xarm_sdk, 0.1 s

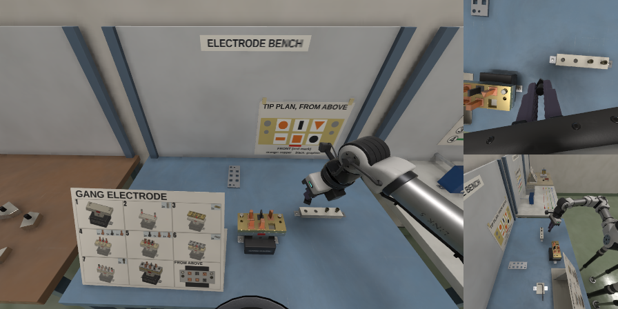R 645 -117 204, 28 16 -95, 52 -85 1, 11. Base. Camera 252 23 633, 75 21 -63, 27 -96 0
arm.set_servo_cartesian([644.8, -117.2, 203.8, 179.6, -19.0, 31.7])
arm.set_gripper_position(81)
base.move(0.0, 0.0, 0.0)

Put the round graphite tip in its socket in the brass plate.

arm.set_servo_cartesian([615.0, -83.8, 220.8, 179.6, -18.8, 41.1])
arm.set_gripper_position(0)
base.move(0.2, 0.0, 0.0)
